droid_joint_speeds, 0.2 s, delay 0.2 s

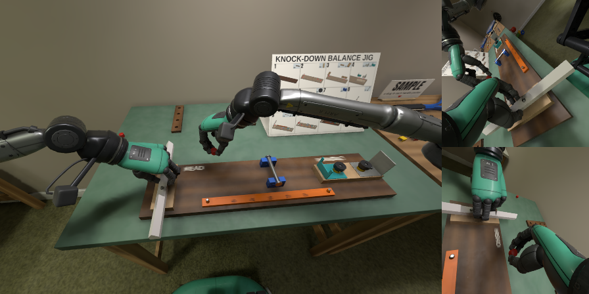R joints 90 46 -82 119 -107 60 -157, 453 -20 107, 1 0 -100, 62 79 0, 9, tips 15 34 124, 23 58 125, 6 59 125, -11 42 56, -22 42 51. L joints 96 72 -96 128 101 -47 -43, 392 123 66, 18 -2 -98, -1 100 -2, 17, tips 15 -31 124, 23 -63 125, 6 -63 125, -10 -43 56, -22 -42 51. Torso joints 234. Base. Head -5 38. Camera 145 -7 436, 69 -7 -72, -9 -100 1

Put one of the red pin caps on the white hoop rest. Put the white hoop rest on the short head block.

[0.00, 0.00, 0.00, 0.00, 0.00, 0.00, 0.00, 1.00, 0.000, 0.000, 0.000, 0.000, 0.000, 0.000, 0.000, 0.000, 0.000, 0.000, 0.000, 0.000, 0.000, 0.000, 0.000, -0.02, -0.01, -0.01, -0.01, -0.02, 0.02, -0.01, 0.98, 0.000, 0.000, 0.000, 0.000, 0.000, 0.000, 0.000, 0.000, 0.000, 0.000, 0.000, 0.000, 0.000, 0.000, 0.000, 0.000, 0.000, 0.000, 0.00, 0.00, 0.00]
